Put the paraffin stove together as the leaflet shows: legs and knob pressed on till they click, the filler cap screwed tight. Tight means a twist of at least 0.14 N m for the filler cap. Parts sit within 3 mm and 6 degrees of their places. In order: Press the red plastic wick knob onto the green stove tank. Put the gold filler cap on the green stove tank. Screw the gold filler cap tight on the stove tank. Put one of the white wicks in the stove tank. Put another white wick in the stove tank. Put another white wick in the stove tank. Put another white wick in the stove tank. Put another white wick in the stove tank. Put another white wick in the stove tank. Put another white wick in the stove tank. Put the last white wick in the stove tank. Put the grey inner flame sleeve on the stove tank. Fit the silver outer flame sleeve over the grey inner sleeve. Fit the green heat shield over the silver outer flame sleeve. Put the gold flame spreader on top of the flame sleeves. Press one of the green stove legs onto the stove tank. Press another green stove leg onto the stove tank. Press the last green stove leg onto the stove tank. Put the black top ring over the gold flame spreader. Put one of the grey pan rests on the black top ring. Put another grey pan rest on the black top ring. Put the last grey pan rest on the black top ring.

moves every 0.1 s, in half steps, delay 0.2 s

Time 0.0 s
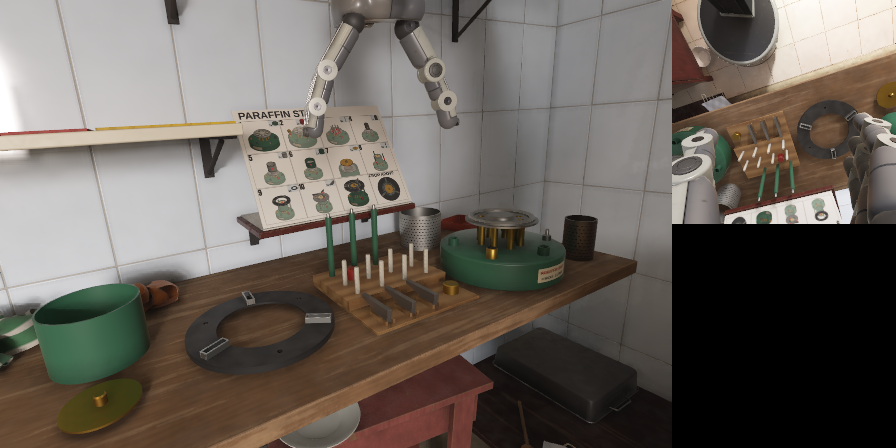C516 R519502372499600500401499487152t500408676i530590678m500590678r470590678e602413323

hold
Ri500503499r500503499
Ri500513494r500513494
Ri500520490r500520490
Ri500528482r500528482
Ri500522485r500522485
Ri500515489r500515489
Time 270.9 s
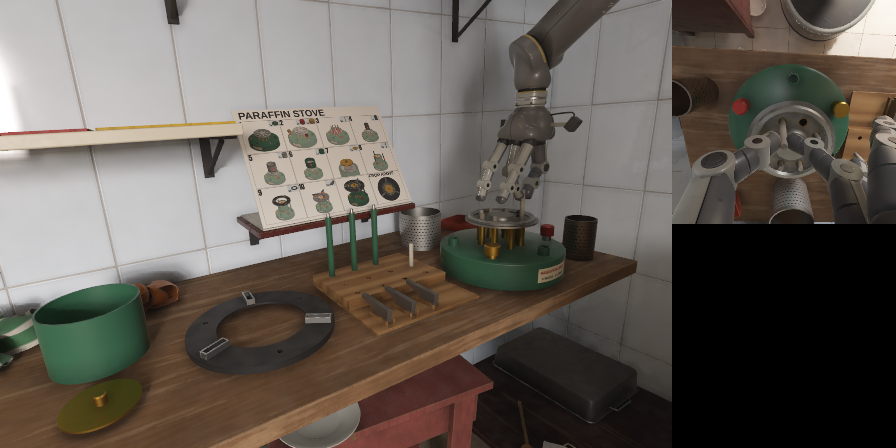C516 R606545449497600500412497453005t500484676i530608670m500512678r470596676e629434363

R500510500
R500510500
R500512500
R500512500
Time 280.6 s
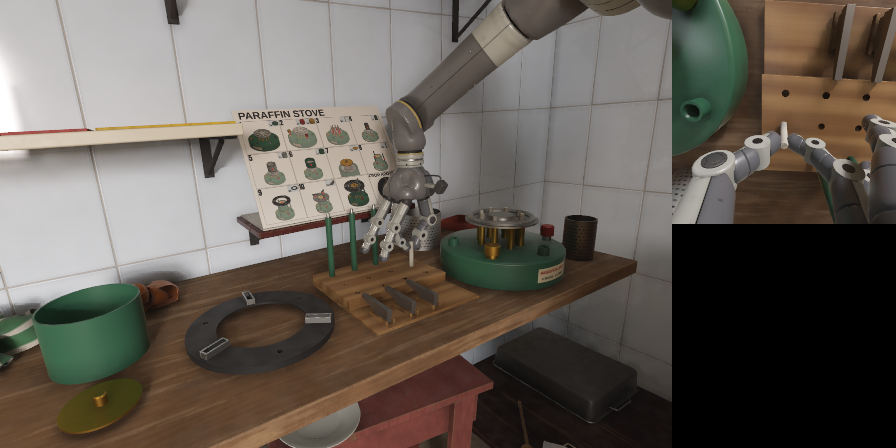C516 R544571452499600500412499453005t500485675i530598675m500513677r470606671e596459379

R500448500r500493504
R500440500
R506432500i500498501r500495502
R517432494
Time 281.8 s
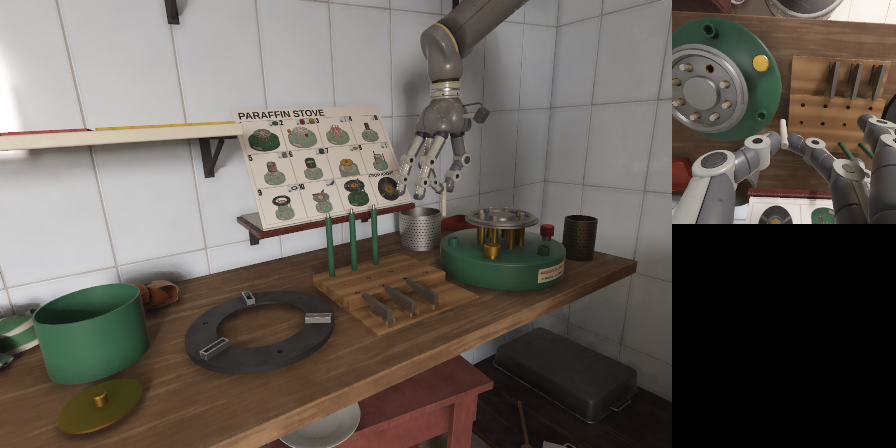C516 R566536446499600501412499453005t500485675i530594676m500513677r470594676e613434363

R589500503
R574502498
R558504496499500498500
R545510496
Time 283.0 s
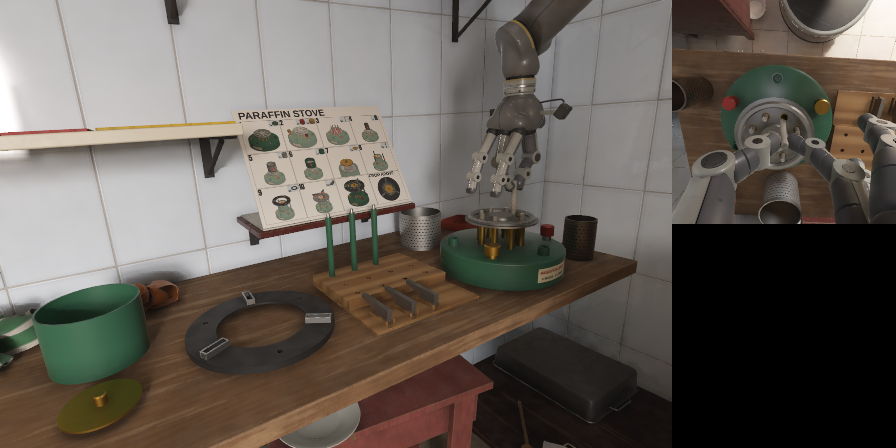C516 R599538445500600500412500453005t500485675i530594676m500513677r470594676e625430358

hold
R500502500
R498506501499500503500
R499510498
R502510499499500503500
R499510498500500504500
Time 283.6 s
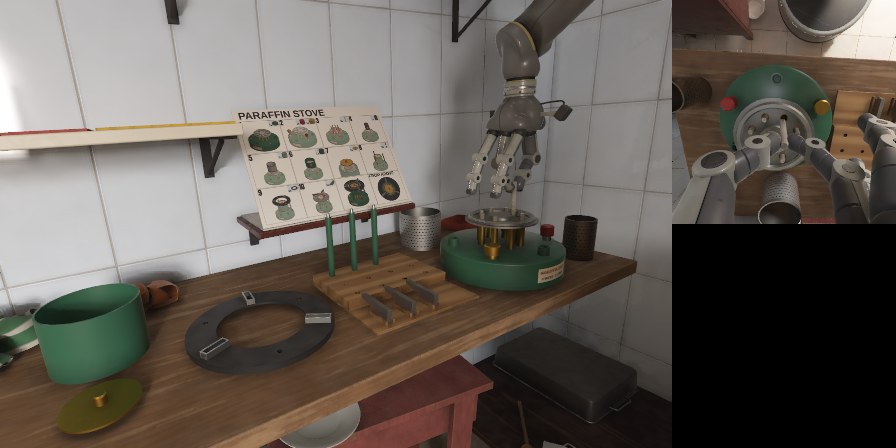C516 R599540445499600499412499453005t500485675i530594676m500513677r470594676e626430359

R497512499
R500512500499500503500
R500512500
R500512500
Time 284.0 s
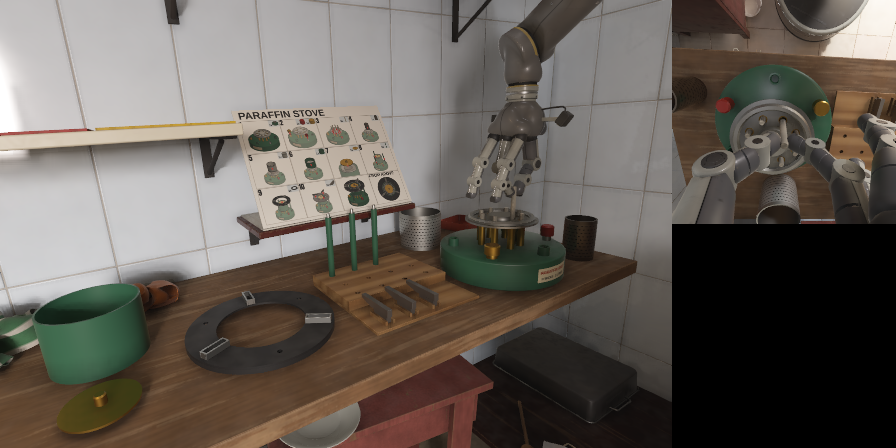C516 R598542445496600499412496453005t500485675i530594676m500513677r470594676e627431360

R500512500
R500510500
R500510500
R500510500
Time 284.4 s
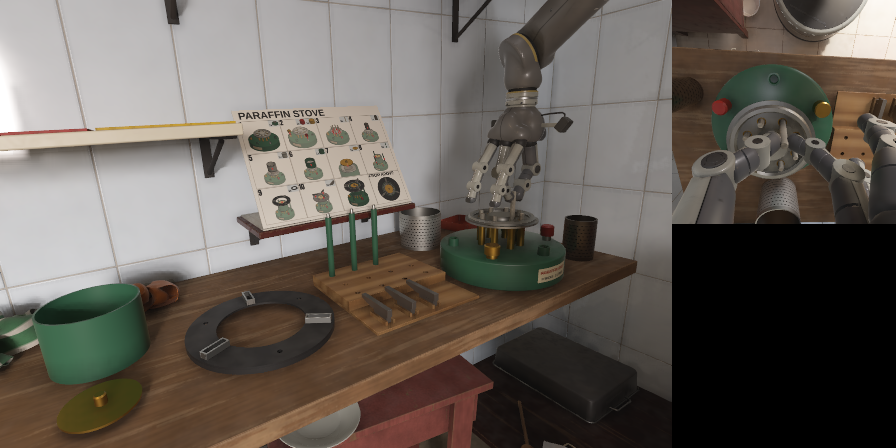C516 R598545445496600499412496453005t500485675i530594676m500513677r470594676e627432361

R499510498
R499510498
R500512500
R500512500
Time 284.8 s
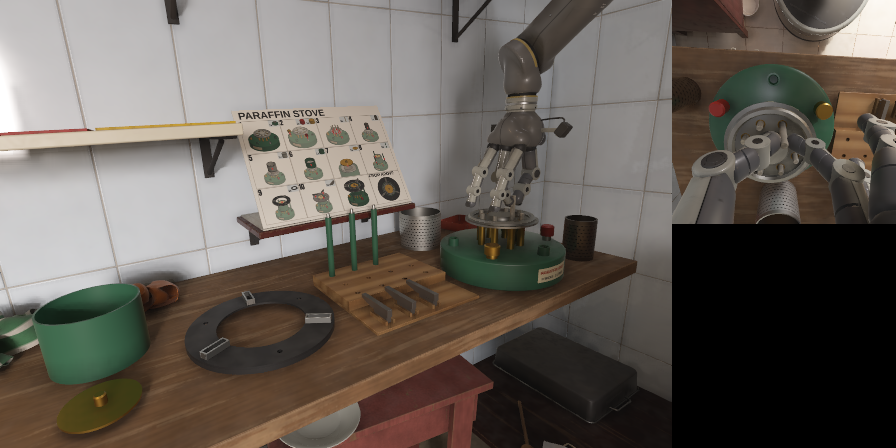C516 R598547444496600499412496453005t500485675i530594676m500513677r470594676e627433362

R500512500
R500510500
R500510500
R500508500
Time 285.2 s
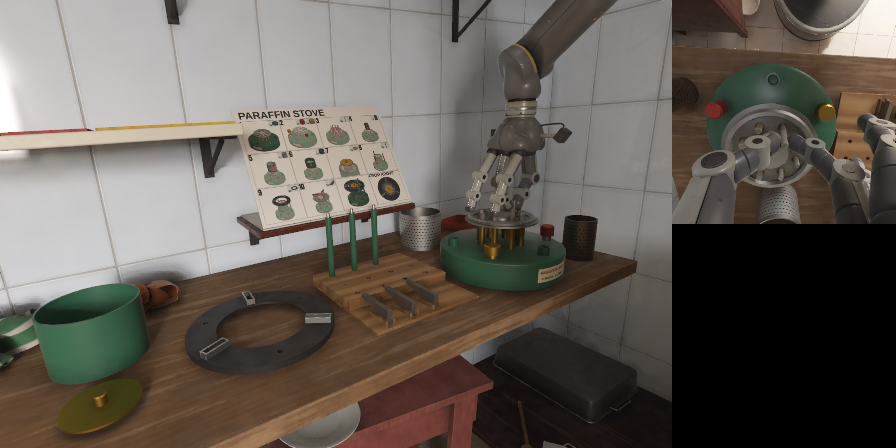C516 R598550445496600499412496453005t500485675i530594676m500513677r470594676e627434363

R500506500
hold
hold
hold
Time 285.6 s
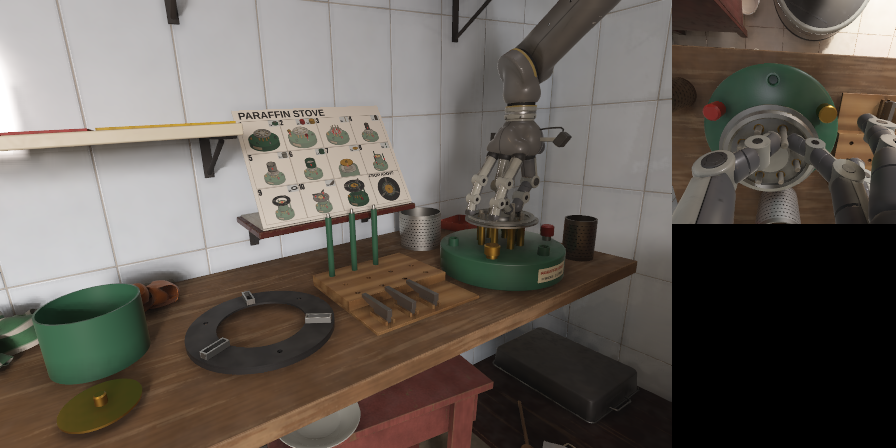C516 R598551445496600499412496453005t500485675i530594676m500513677r470594676e627434363

Rt500504498m500493497
Rt500501500m500499500
Rt500498500m500501500
Rt500497500m500503500
Rt500496500m500503500
Rt500493500i500509496m500507500r500509496
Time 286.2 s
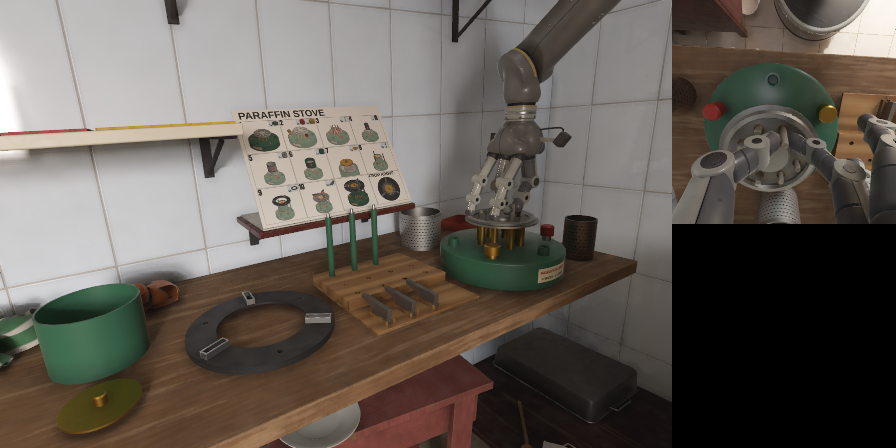C516 R598551445496600499412496453009t500483676i530594676m500515678r470594676e627434363

Ri500517491r500519489
Rt500495500i500517491m500505500r500520489
Ri500516489r500519488
Ri500514489r500513491
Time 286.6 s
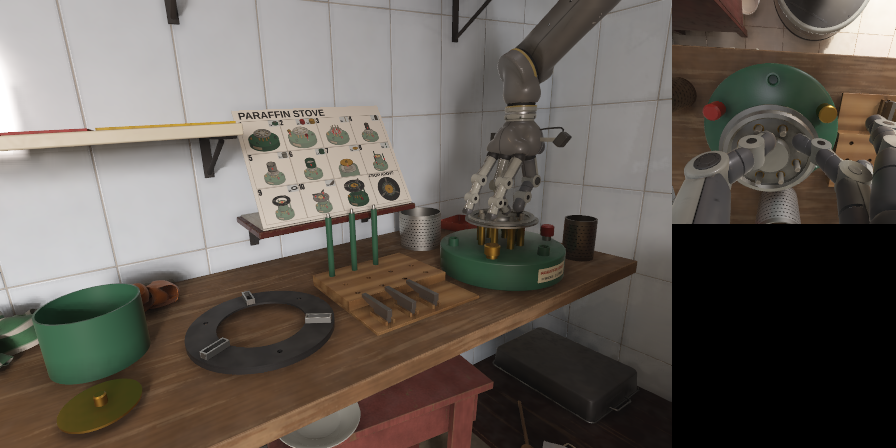C516 R598551445496600499412496453021t500477676i530608669m500521678r470610668e627434363

Ri500512491r500508493
Rr500505495
Ri500504497r500503497
Ri500501499r500505496
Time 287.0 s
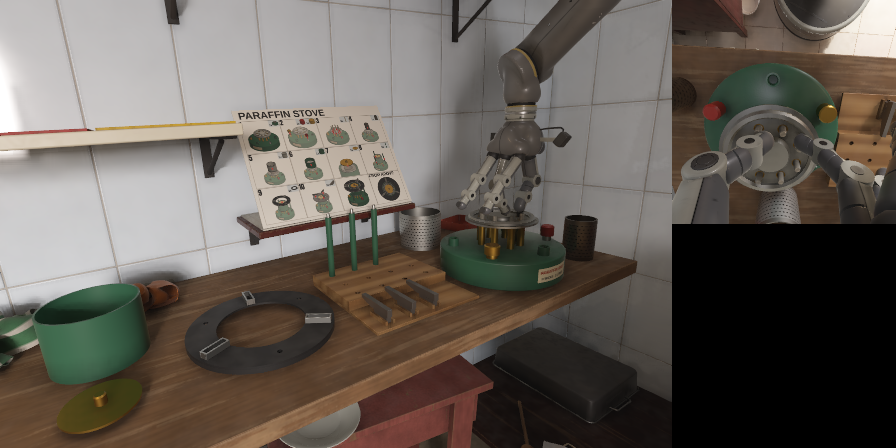C516 R598551445496600499412496453023t500476676i530623658m500522678r470620661e627434363

hold
hold
R502494499
R504486499
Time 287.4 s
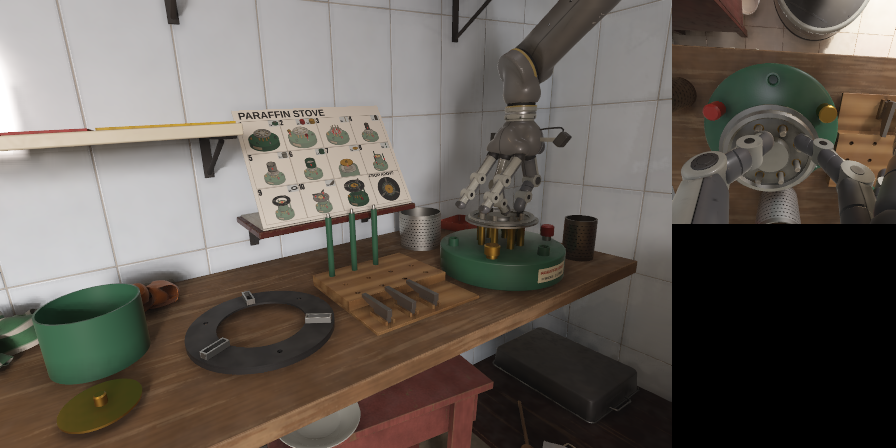C516 R598551445496600499412496453023t500476676i530624657m500522678r470624657e627434363

R512478504
R523476511t500495500m500505500
R544480520502500499500t500487500m500513500
R562484530501500497500t500479500m500521500
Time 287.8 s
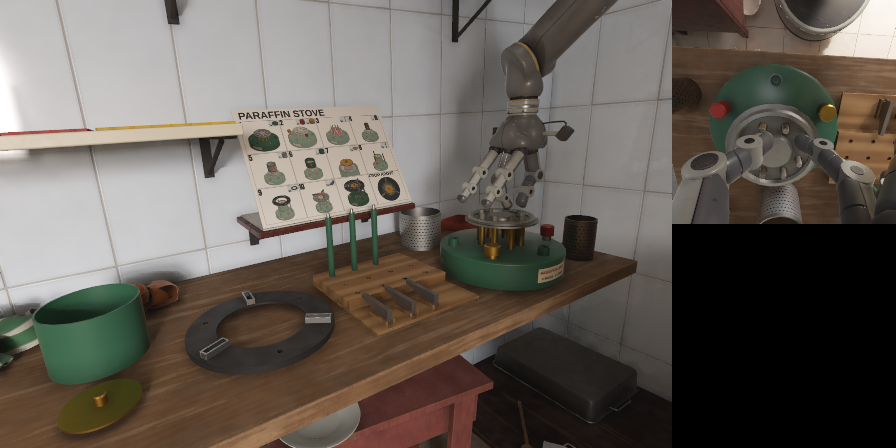C516 R600547445496600499412496453023t500476676i530624657m500522678r470625657e628433362

R576488534501500497500t500474500m500525500
R584494537501500497500m500519500
R586500536501500497500t500487500m500512500
R587506534501500497500
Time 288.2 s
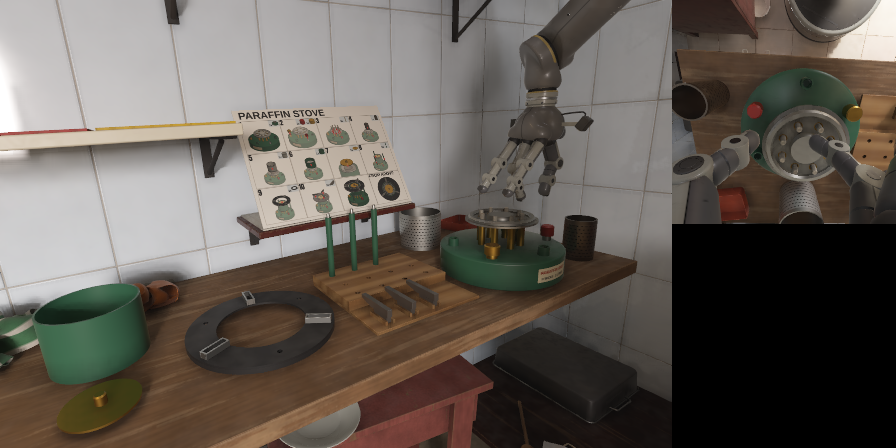C516 R617544453498600500412498453073t500452676i530624657m500548678r470625657e633436364

R585508535m500502500
R585510533
R582514531
R576516527
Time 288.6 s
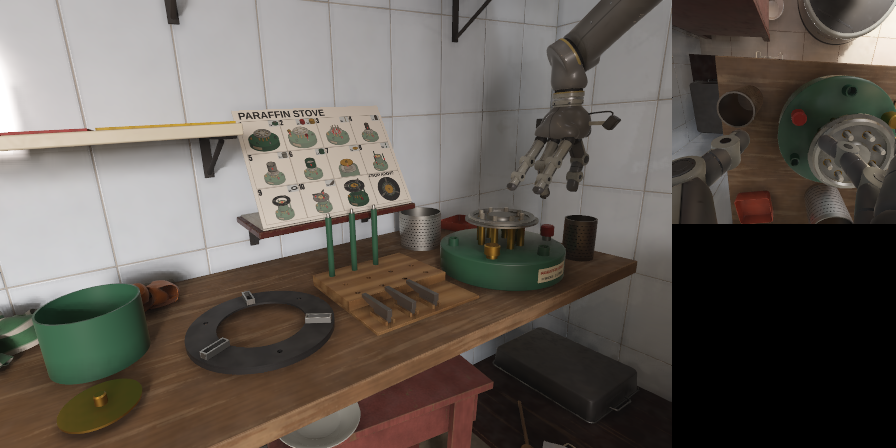C516 R636546460498600500412499452083t500446676i530624657m500552678r470625657e640442368

R561522522501500497500
R546526515
R527530509
R512530504
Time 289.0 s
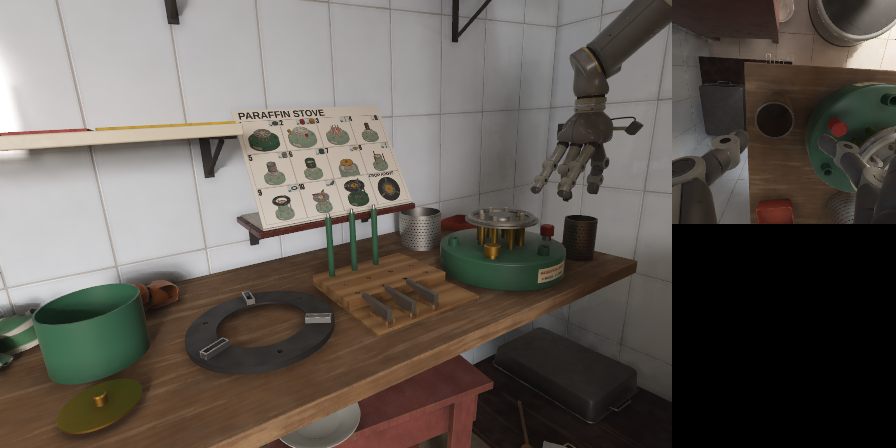C516 R650551465499600500412499452083t500446676i530624657m500552678r470625657e645449372

R503524503
R501514502
hold
hold
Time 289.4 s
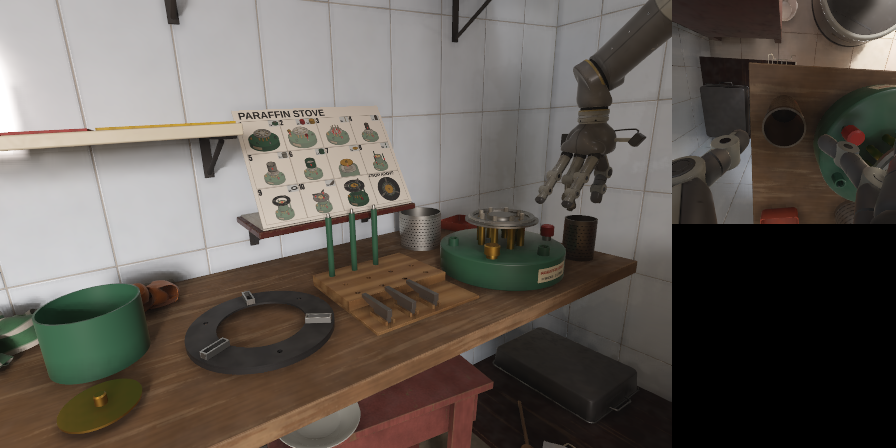C516 R652556466499600500412500452083t500446676i530624657m500552678r470625657e646451374

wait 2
Rt500497500i500499501m500502500r500498501
Rt500489503i500491507m500511502r500490508
Rt500479504i500479515m500519503r500479515
Rt500469501i500471518m500531500r500474517
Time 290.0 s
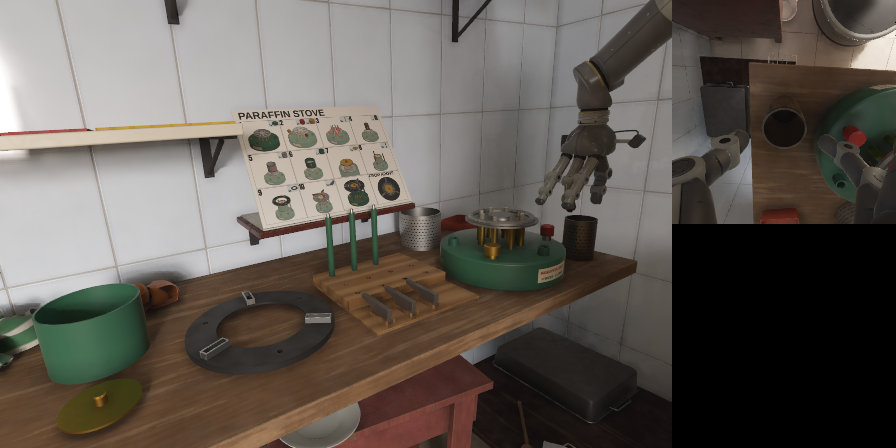C516 R652556466500600501412500452089t500443677i530623659m500555679r470622659e646451374

Rt500471498i500474515m500528498r500474515
Rt500481497i500484508m500519497r500483508
hold
Rt500496498r500497501
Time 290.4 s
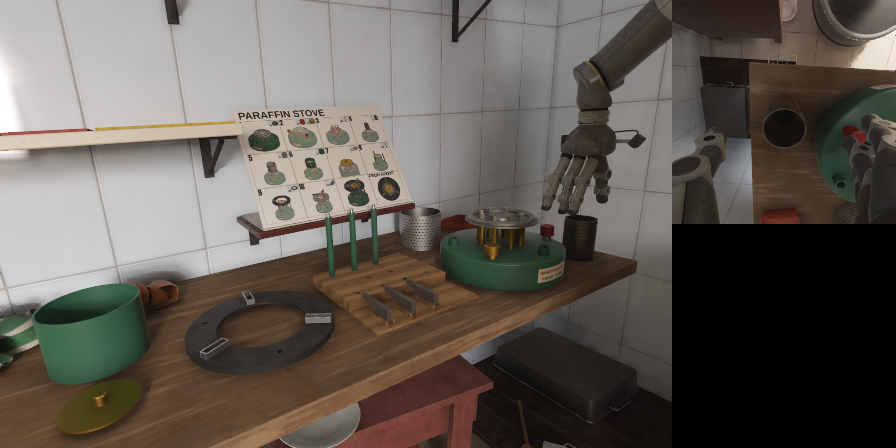C516 R652556466500600501412500452152t500411678i530593677m500588679r470593677e646451374

Rt500498499
hold
R498502501
R497504499t500508500i500491500m500492500r500491500
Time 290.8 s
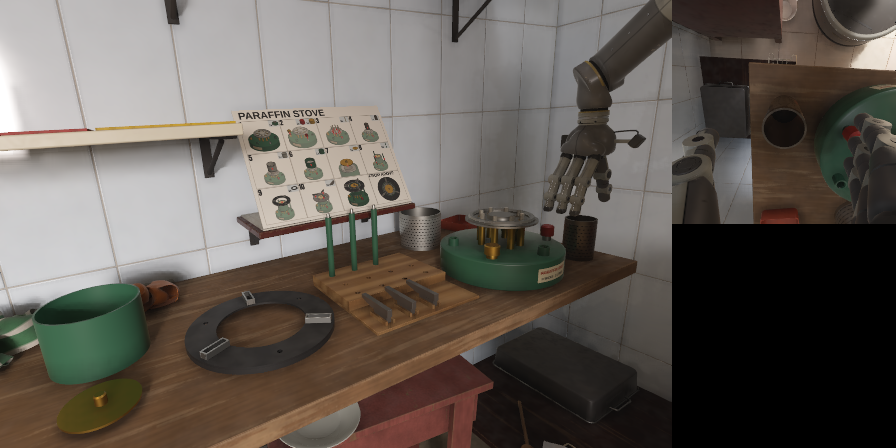C516 R652556466500600501412500452152t500408676i530591678m500590678r470591678e646451374

R498506501t500512500i500488500m500488500r500488500
R500506500t500511500i500489500m500489500r500489500
R500508500t500509499i500489499m500490499r500489499
R500508500t500507500i500489500m500489500r500489500
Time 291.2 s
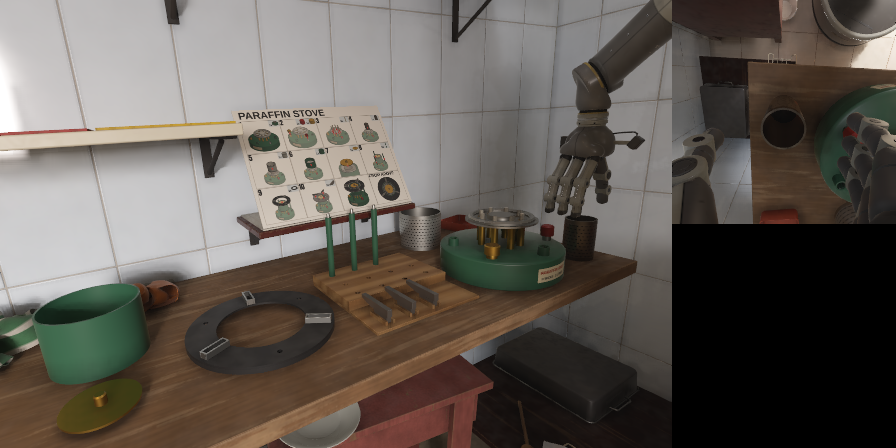C516 R651557466500600501412500452137t500418677i530579678m500579679r470579678e646452374

R498510501t500507500i500489500m500489500r500489500
R498510501t500507500i500488500m500488500r500488500
R500510500t500507499i500488500m500489500r500488500
R500508500t500507499i500488500m500489500r500488500
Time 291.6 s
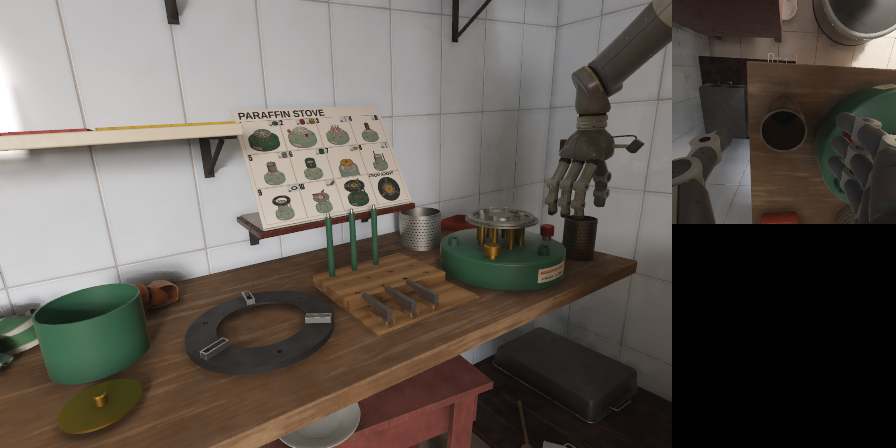C516 R651559466500600500412500452119t500425677i530568678m500568678r470568678e646453374

R500510500t500508499i500495500m500495500r500495500
R500512500t500509500i500495500m500495500r500495500
R500512500t500510500m500496500
R500510500t500503500i500499500m500499500r500499500
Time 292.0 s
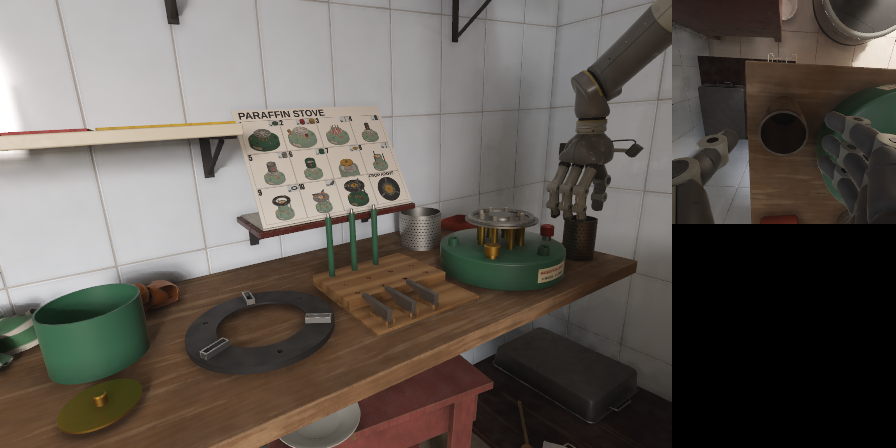C516 R651562466500600500412500452099t500434676i530556678m500557678r470556678e647454375

R499510498t500503500i500497500m500497500r500497500
R499512498t500503500i500499500m500499500r500499500
R500512500t500505500
R500512500t500504500i500498500m500498500r500499500
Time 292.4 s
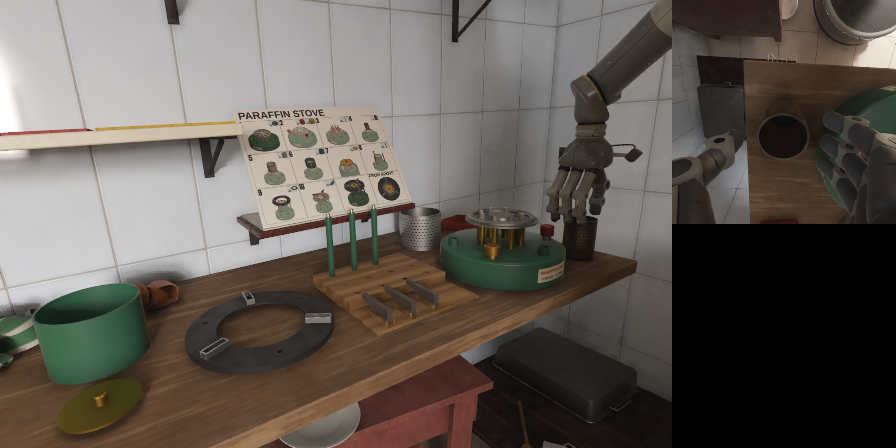C516 R651564466500600501412500452092t500439676i530554678m500554678r470554678e647455376

R500510500t500508500i500495500m500495500r500496500
R500510500t500501500i500499500m500499500r500499500
R500510500t500501500i500501500m500501500r500501500
R500512500i500503500
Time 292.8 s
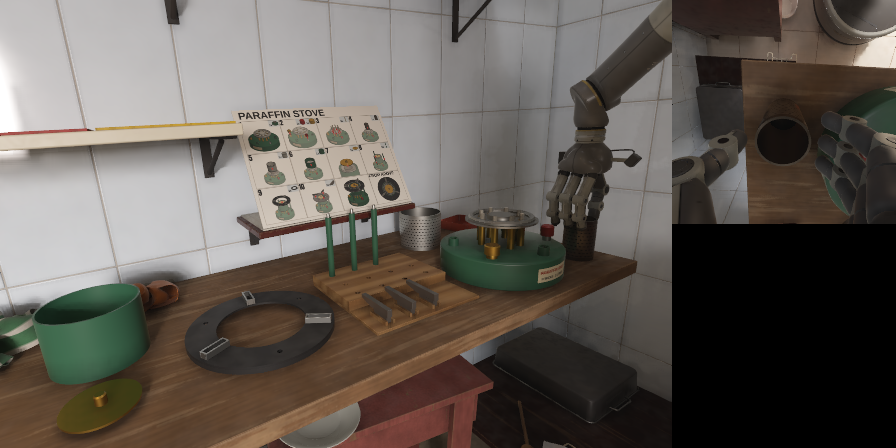C516 R651567466500600500412500452082t500445676i530551678m500551678r470551678e647456376

R500512500m500502500
R500510500
R501510502
R500510500
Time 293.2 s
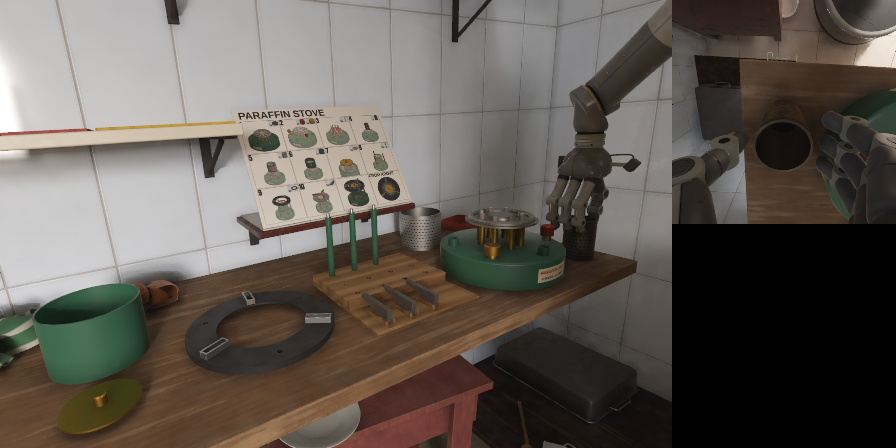C516 R651569466500600500412500452085t500445676i530553678m500553678r470553678e647457377

R500508500
R500504500
hold
hold
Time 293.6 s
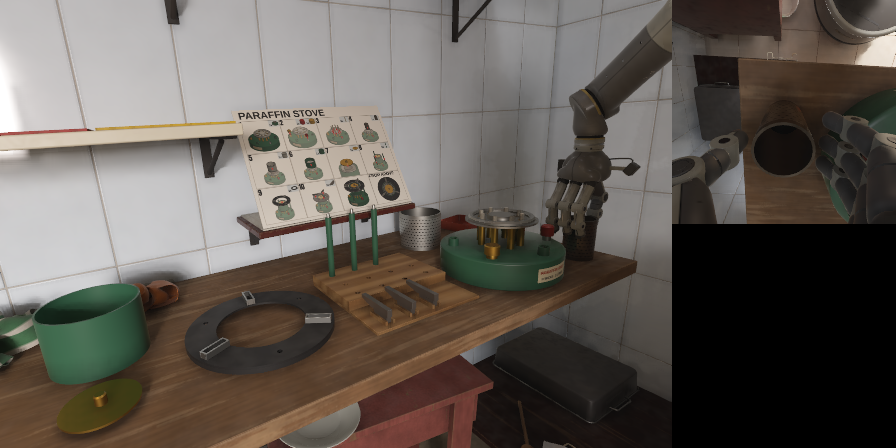C516 R651571467500600500412500452085t500445676i530553678m500553678r470553678e647458378

Rt500503500i500497500m500497500r500497500
Rt500512500i500488500m500488500r500488500
hold
Rt500512500i500488500m500488500r500488500
Rt500512500i500488500m500488500r500488500
Rt500499500i500488500m500500499r500488500
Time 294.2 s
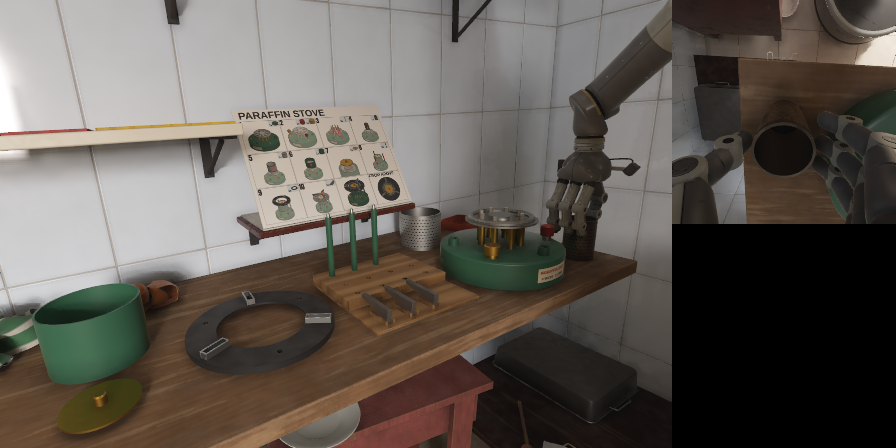C516 R651571467500600501412500452069t500452676i530545678m500545678r470545678e647458378

Ri500488500r500488500
Rt500504499i500501500m500497499r500501500
Rt500511498i500501499m500494499r500501499
Rt500517497i500500499m500491500r500500499
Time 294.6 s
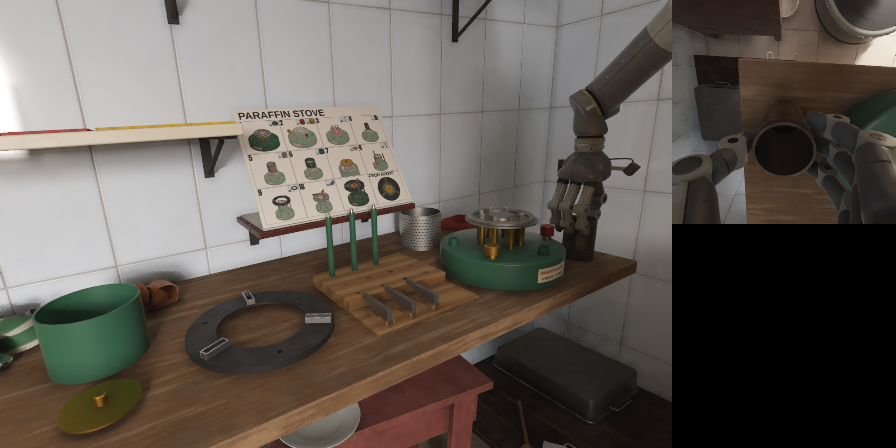C516 R651571467500600501412500452066t500454676i530531678m500543678r470530678e647458378

Rt500517497i500496499m500489499r500496499
Ri500494499m500486498r500495499
Rm500484498r500494499
hold
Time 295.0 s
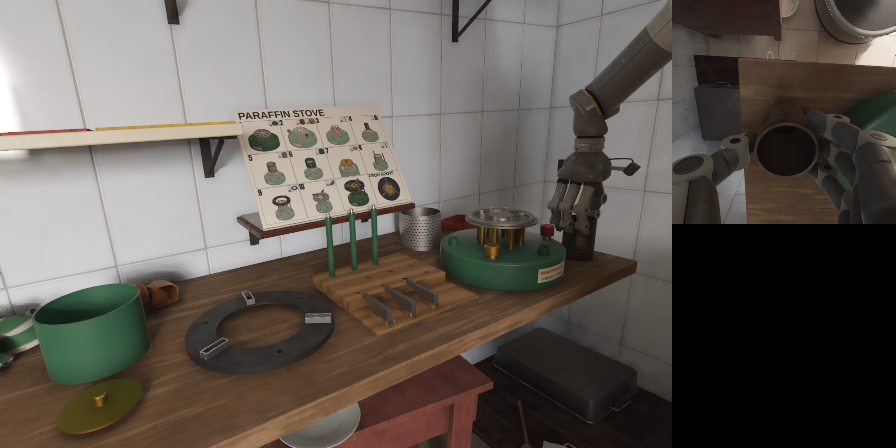C516 R651571467500600501412500452062t500459676i530533678m500544678r470532678e647458378

R500498500r500495499
R500492500
R500484500
R499476498
R499464498
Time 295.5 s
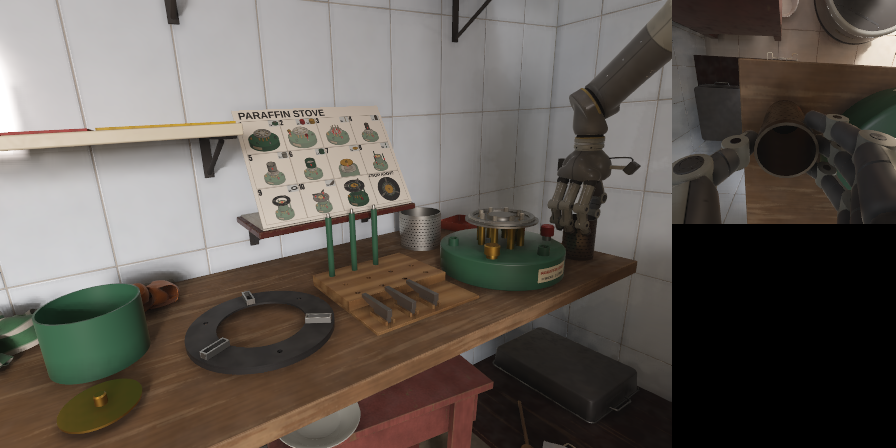C516 R651569467500600501412500452062t500459676i530532678m500544678r470531678e647457377

R498452501
R501438502
R500430500498502501500
R500424500
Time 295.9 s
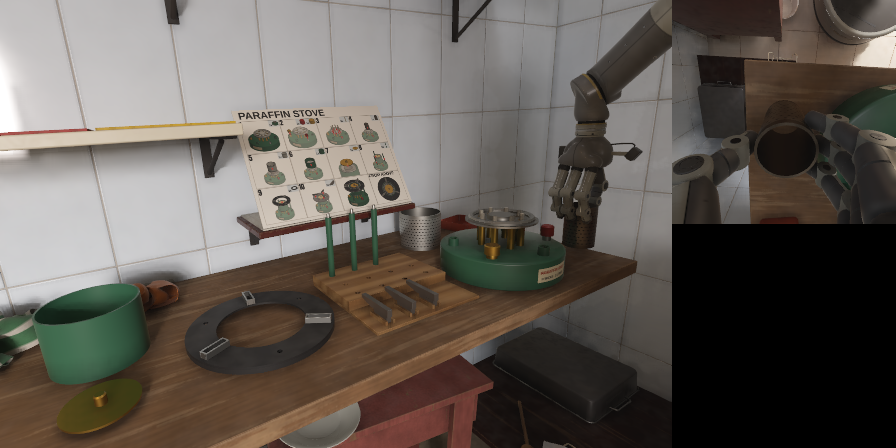C516 R651561467500600501412500452062t500459676i530532678m500544678r470531678e647454375

R497424499
R490430497
R481438494
R464446490
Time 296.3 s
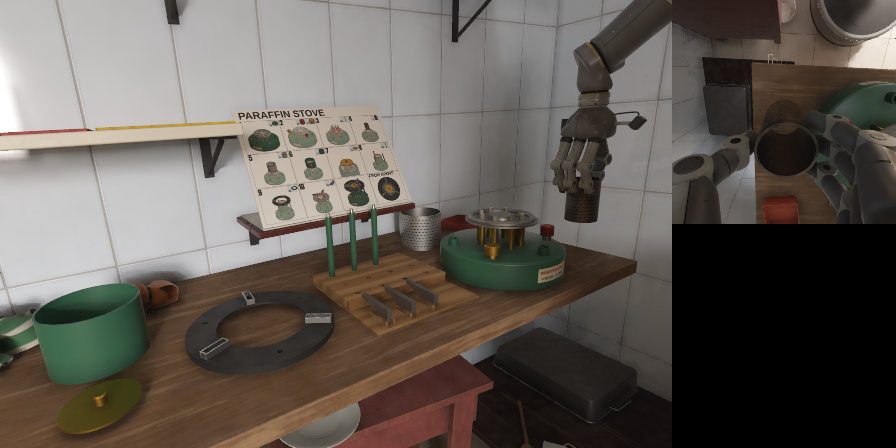C516 R651545466499600500412500453062t500459676i530532678m500544678r470531678e645448372

R450452486
R439460486
R433470486
R426480485498500501500
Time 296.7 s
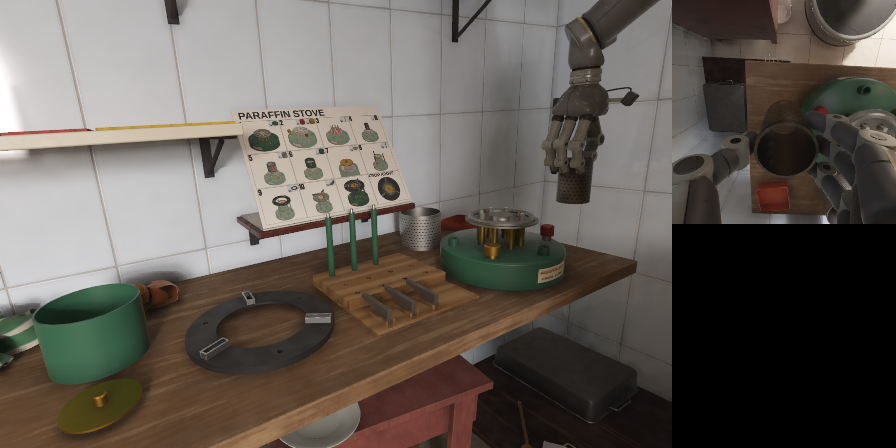C516 R642533464499600500412500453062t500459676i530532678m500544678r470531678e641442368

R422486484
R422492486
R425498487
R427500488
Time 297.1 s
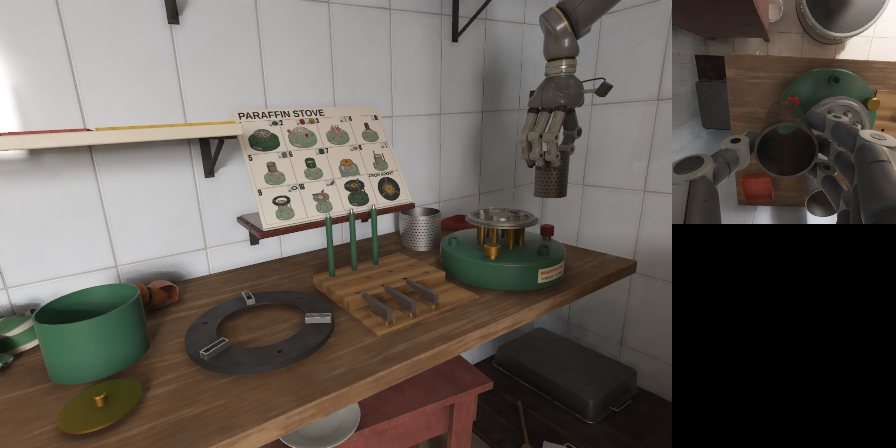C516 R623529460499600500412499453062t500459676i530532678m500544678r470531678e633437365

R429500488
R434502488
R439506491
R452510492
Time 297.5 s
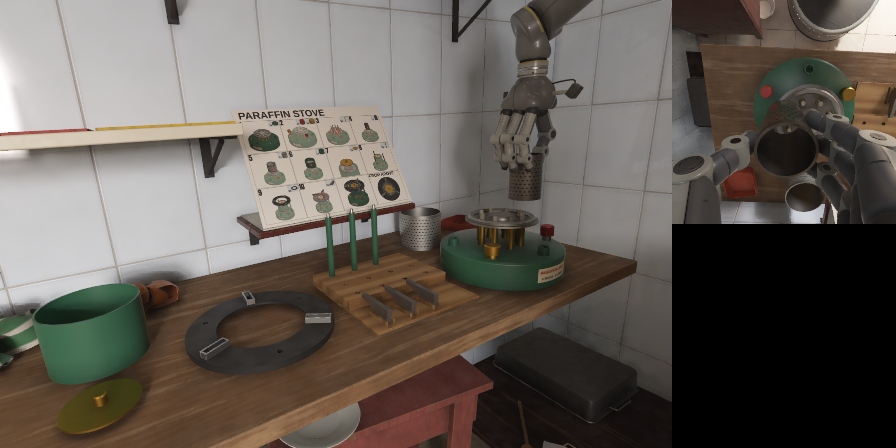C516 R608529458499600500412499453062t500459676i530532678m500544678r470531678e627435364

R464510494
R473510495
R479510495
R486508497
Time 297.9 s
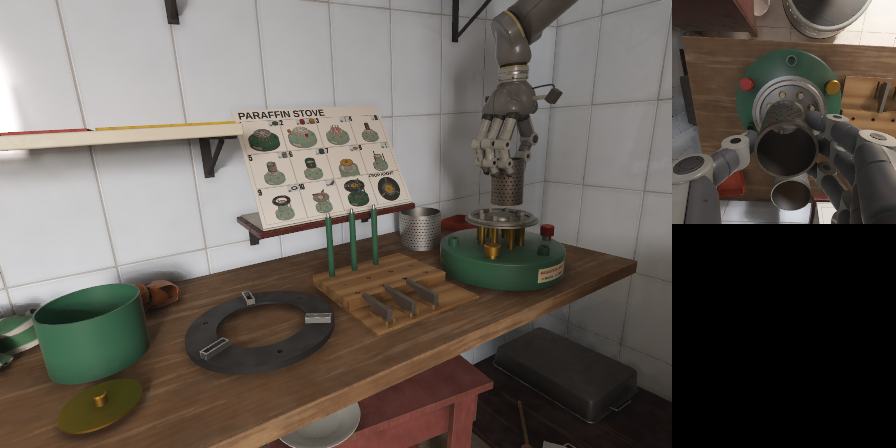C516 R599531456499600500412499453062t500459676i530532678m500544678r470531678e623436365

R492504496
hold
hold
R500498500
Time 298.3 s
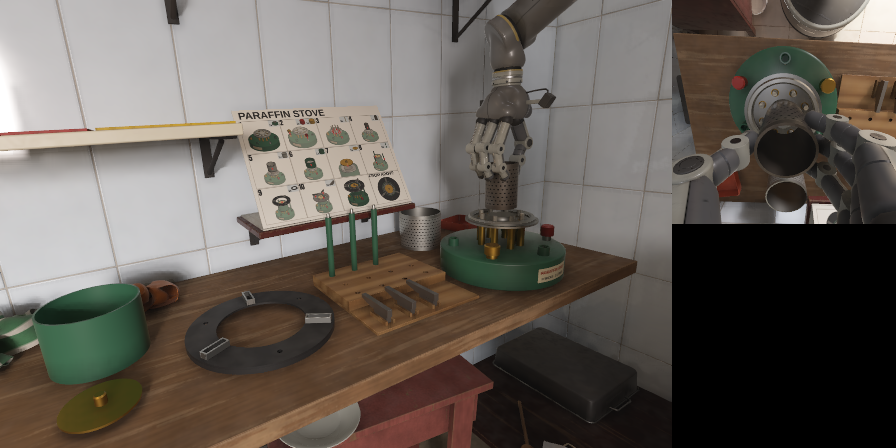C516 R597533456499600500412499453062t500459676i530532678m500544678r470531678e623436365

hold
R500500500
R500502500
R503506501501500502500
R504508500
R507510502499500503500
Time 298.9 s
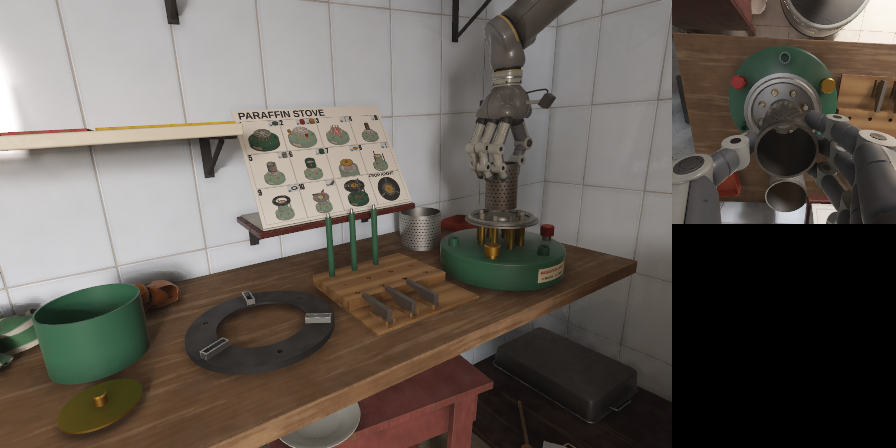C516 R597533456499600500412499453062t500459676i530532678m500544678r470531678e623436365

R503510503
R501510502
R500510500
R499510498
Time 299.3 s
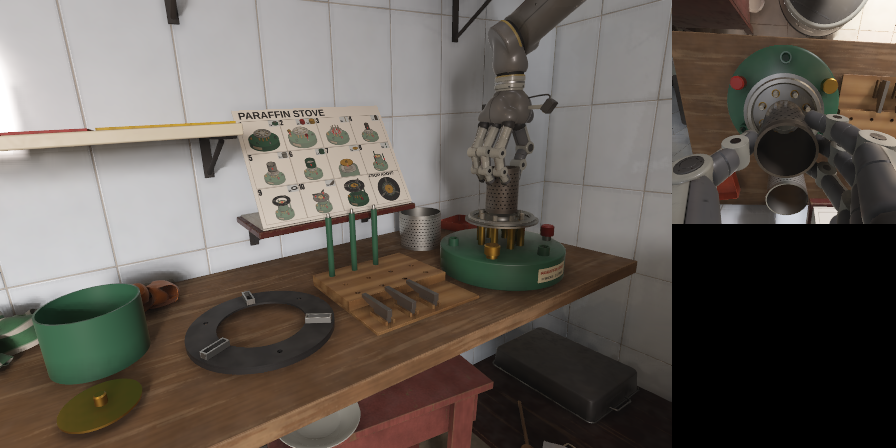C516 R598536456497600499412497453062t500459676i530532678m500544678r470531678e624437366

R500510500
R500510500
R500510500
R500510500
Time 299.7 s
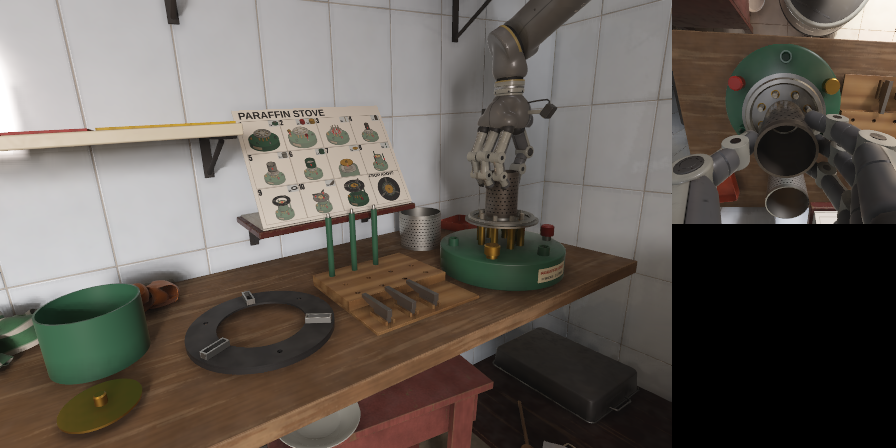C516 R598538456497600499412497453061t500459676i530532678m500544678r470531678e624437367

R500510500
R500508500
R500500500
hold
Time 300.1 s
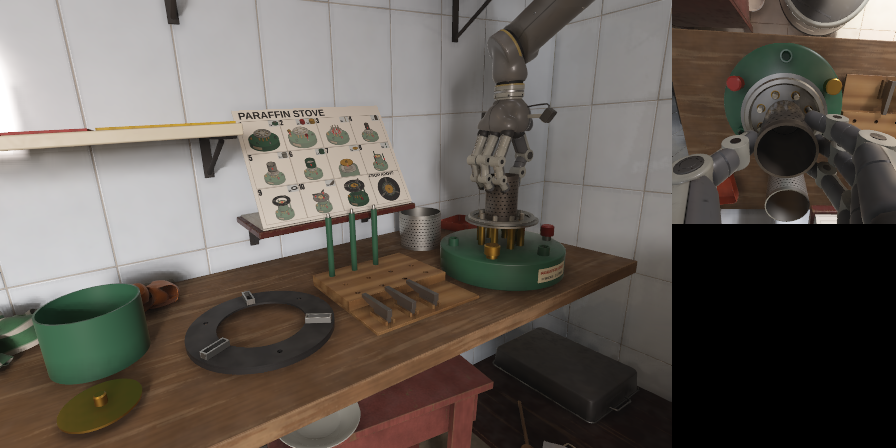C516 R598540456497600499412497453061t500459676i530532678m500544678r470531678e624438367

R500500500
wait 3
Rt500508499i500497499m500490498r500498499
Rt500501500i500499500m500498500r500499500
Rt500499500i500501500m500501500r500501500
Rt500498500i500503500m500503500r500503500
Rt500497500i500504500m500504500r500504500
Rt500494500i500509500m500506500r500510500
Rt500485500i500519500m500513500r500520500
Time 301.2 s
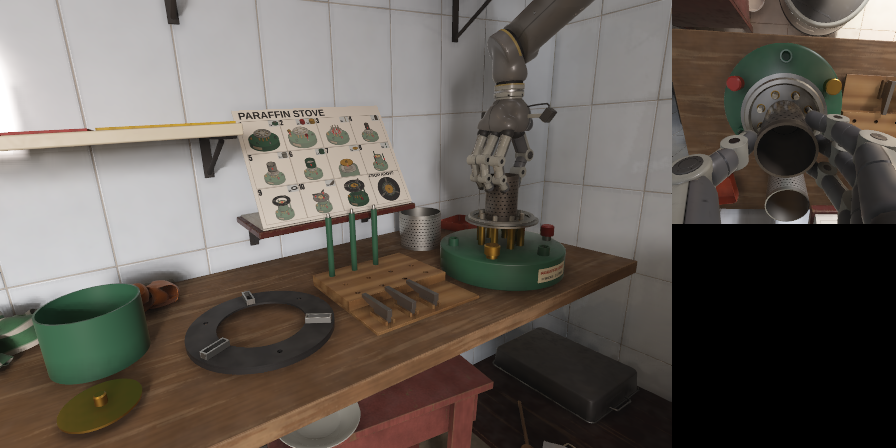C516 R598540456497600499412497453066t500457676i530534678m500546678r470533678e624438367

Rt500481500i500524500m500518500r500525500
Rt500485500m500512500r500519500
Rm500504500
Rt500497500m500498499
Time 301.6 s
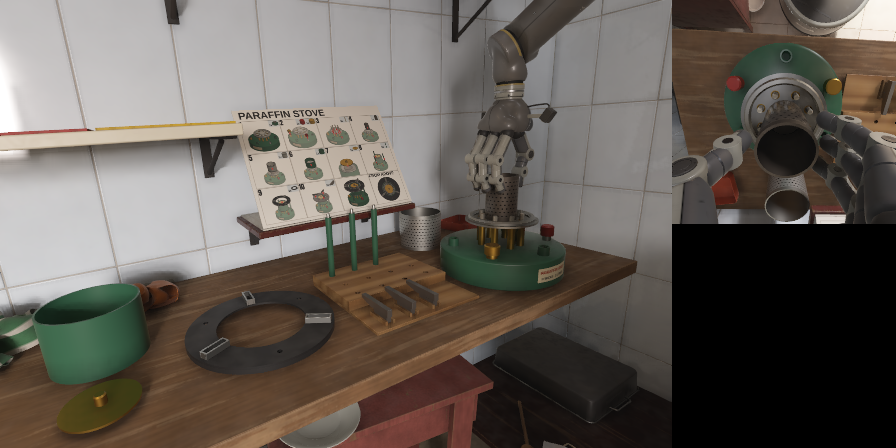C516 R598540456497600499412497453089t500446676i530550678m500557679r470550678e624438367

hold
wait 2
R500494500
R500488500t500497500i500503500m500503500r500504500
R500480500t500488500i500512500m500512500r500512500
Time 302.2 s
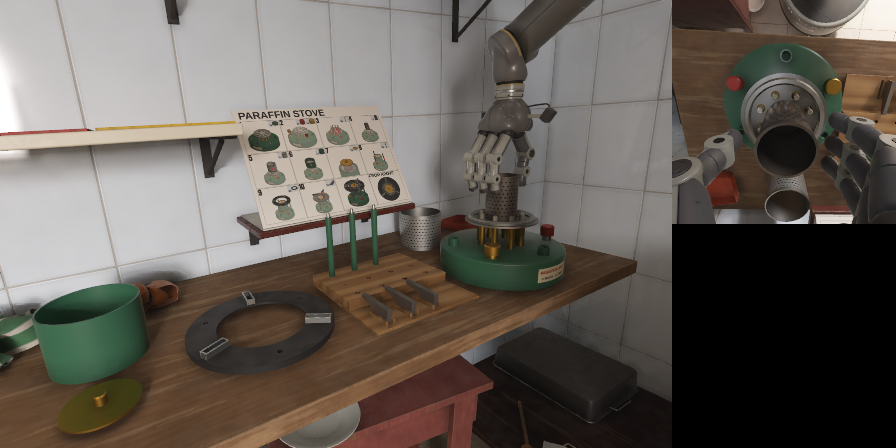C516 R598540456497600499412497453100t500438676i530560678m500560678r470560678e624438367

R499474498t500485500i500515500m500515500r500515500
R501466497t500487500i500514500m500514500r500514500
R502460499t500490499r500508500
R501462502t500493499
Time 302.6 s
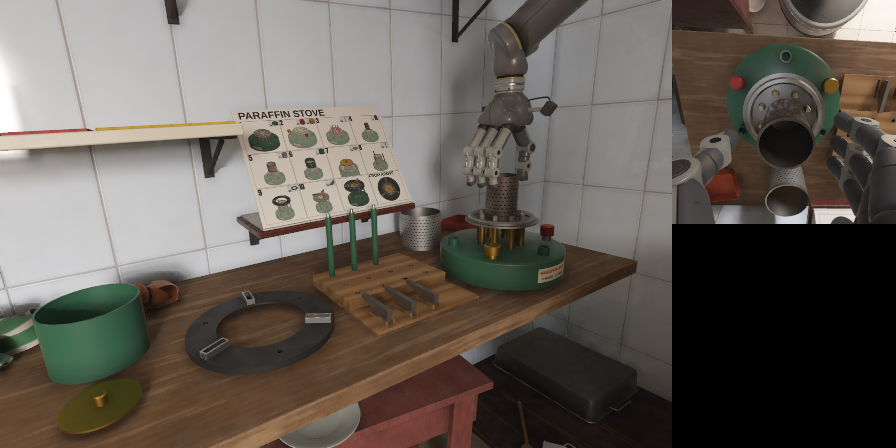C516 R597535456497600499412497453122t500427677i530572678m500572678r470572678e624436365

R501470502
R501478502t500499500
R500486500
hold
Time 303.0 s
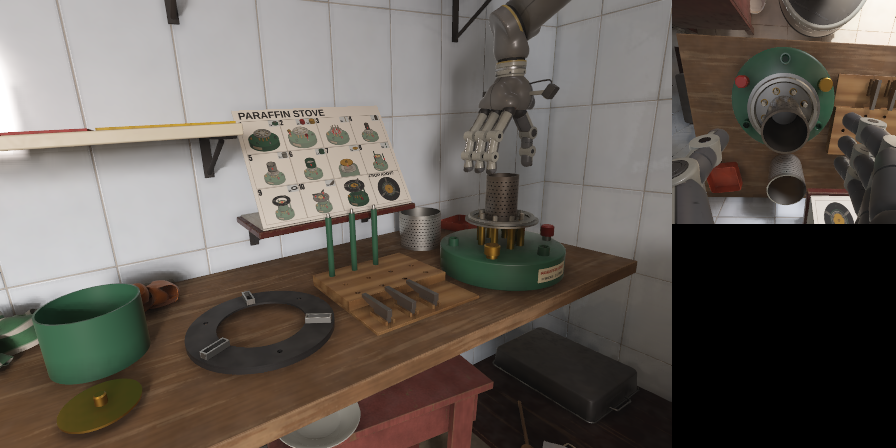C516 R598527456497600499412497453134t500420676i530577678m500577678r470578678e623435364

R500498500
hold
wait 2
R501500497 B501500500
R500500494 B503500500
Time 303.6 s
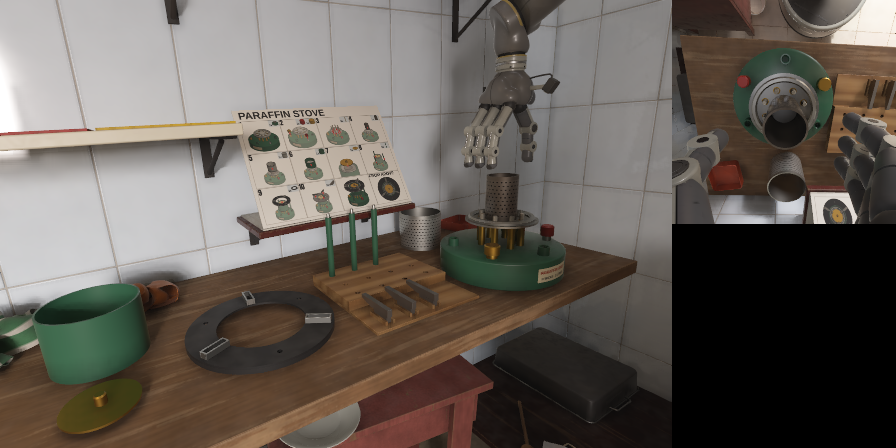C516 R598526456497600499412497453134t500420676i530577678m500577678r470578678e623434364

R501500491 B505500500
R502500489 B506500500
R503500484 B508500500
R504500482 B509500500
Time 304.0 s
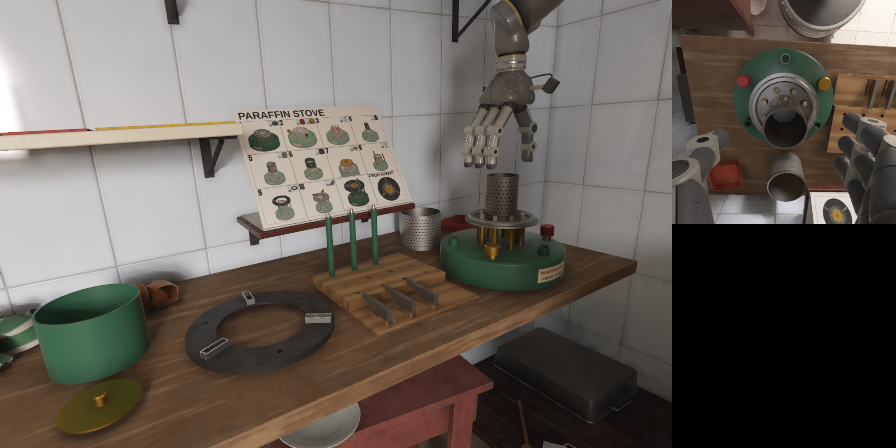C516 R598526456497600499412497453134t500420676i530577678m500577678r470578678e623433364

R503500480 B510500500
R502500478 B511500500
R504498475 B512500500
R504500475 B513500500
